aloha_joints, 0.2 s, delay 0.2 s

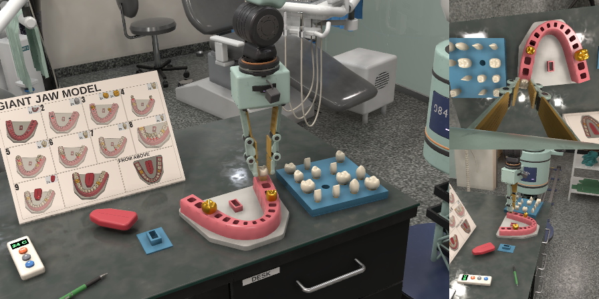R joints 0 45 115 -1 20 -75, 722 3 88, 0 0 -100, 97 -24 0, 26. Torso joints 155. Base. Camera 1235 996 689, -35 -83 -45, -91 42 -6
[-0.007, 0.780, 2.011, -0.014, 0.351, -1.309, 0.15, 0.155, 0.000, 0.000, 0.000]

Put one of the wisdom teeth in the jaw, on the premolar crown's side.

[-0.007, 0.796, 2.012, -0.014, 0.332, -1.308, 0.00, 0.155, 0.000, 0.000, 0.000]
